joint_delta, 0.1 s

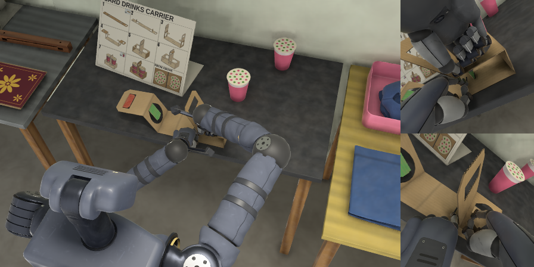R joints 105 18 -122 86 84 -53 74, 591 -48 853, -24 6 -97, 97 0 -24, 0, tips 33 78 93, 29 109 122, 5 40 64, -10 37 59, -22 37 54. L joints 32 -1 -43 94 -17 -90 51, 581 3 799, 16 3 -99, -97 -20 -17, 0, tips 33 -78 94, 29 -110 121, 5 -40 64, -10 -38 59, -22 -38 55. Torso joints 620. Base. Camera -233 -377 2104, 55 23 -81, 33 -94 -4

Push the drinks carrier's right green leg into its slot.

R496497504486519489478500t500496506i501501500m500500500r500500501l500500500 L501499501495504499498500t500500501i499504502m500500500r500500500l500500500 B500500500
